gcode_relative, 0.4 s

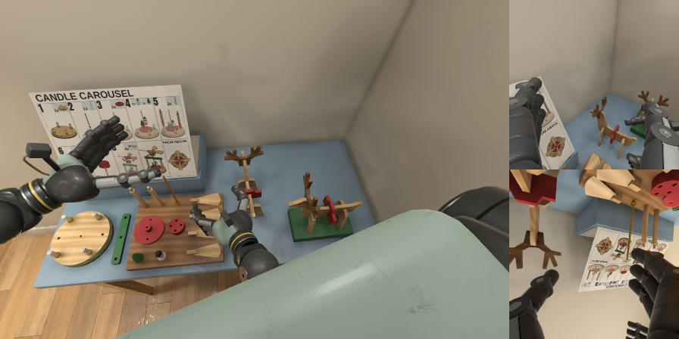R 401 -31 221, 91 14 -39, -21 97 -14, 94, tips 0 -57 145, 23 55 146, 0 55 147, -23 55 147. L 477 98 414, 36 -93 -7, -93 -36 -5, 126, tips 0 76 145, 23 -74 147, 0 -74 147, -23 -74 147. Base. Camera 118 -24 778, 51 -21 -83, -37 -93 0

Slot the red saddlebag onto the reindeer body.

T1 G91 G1 X-3.2 Y6.8 Z5.4 A-1.1 B1.6 C3.2 S94.0
